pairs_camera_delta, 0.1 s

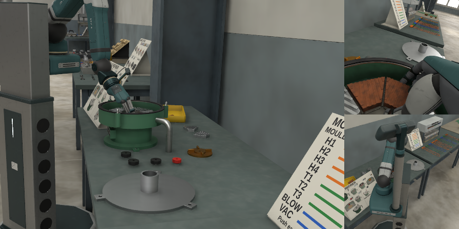R -150 5 1531, 42 85 32, 26 23 -94, 36, tips 15 12 124, 15 83 126, 6 43 74. Base. Camera 482, 4 -97 -23

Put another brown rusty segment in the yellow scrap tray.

position x=+0 y=+0 z=+0 rotation rx=-0.1 ry=+0.1 rz=+0.1 grip=-3 thumb thumb_x=+0 thumb_y=+3 thumb_z=+0 index index_x=+0 index_y=+1 index_z=+0 middle middle_x=+0 middle_y=+0 middle_z=+0 | base forward=+0 left=+0 turn_left=+0.0
